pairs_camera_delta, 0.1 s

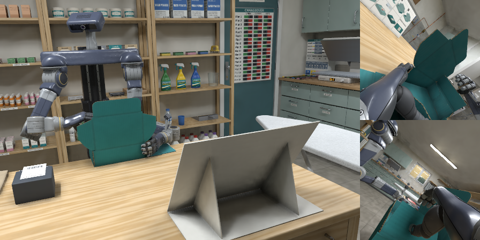R -373 42 1291, 70 56 45, 59 -80 8, 57, tips 16 10 124, 21 81 125, 4 82 125, -12 83 122, -28 82 109. L -199 101 1364, -96 9 -27, -29 -24 93, 96, tips 15 36 106, 21 -129 107, 4 -130 108, -12 -130 104, -31 -125 83. Base. Camera 1347, -3 -97 -25

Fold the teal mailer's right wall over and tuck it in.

R: position x=+6 y=+18 z=+6 rotation rx=-3.0 ry=-1.5 rz=+6.2 grip=-9 thumb thumb_x=-1 thumb_y=+0 thumb_z=+0 index index_x=+0 index_y=-8 index_z=+0 middle middle_x=+0 middle_y=-8 middle_z=+0 ring ring_x=+0 ring_y=-9 ring_z=+0 little little_x=+0 little_y=-7 little_z=+0 | L: position x=-2 y=+11 z=+2 rotation rx=+0.5 ry=+0.0 rz=+3.2 thumb thumb_x=-1 thumb_y=-2 thumb_z=+2 index index_x=-1 index_y=+3 index_z=+2 middle middle_x=+0 middle_y=-1 middle_z=+0 ring ring_x=+0 ring_y=+0 ring_z=+0 little little_x=-1 little_y=-1 little_z=-2 | base forward=+0 left=+0 turn_left=+0.0
